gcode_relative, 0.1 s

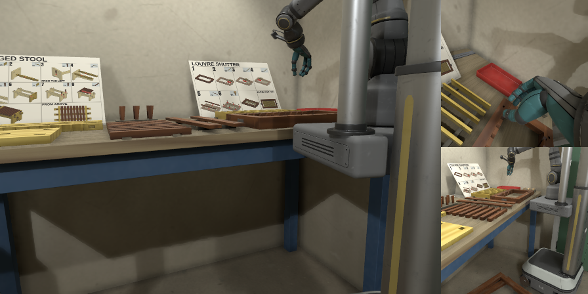R 494 40 982, 30 8 -95, 26 -97 0, 18, tips 12 24 104, 18 55 106, 3 55 105. Base. Camera -605 500 893, 98 -13 -17, -14 -99 -2

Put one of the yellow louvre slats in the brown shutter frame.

G91 G1 X13.3 Y-1.3 Z-11.6 A0.1 B0.4 C-0.1 S18.7
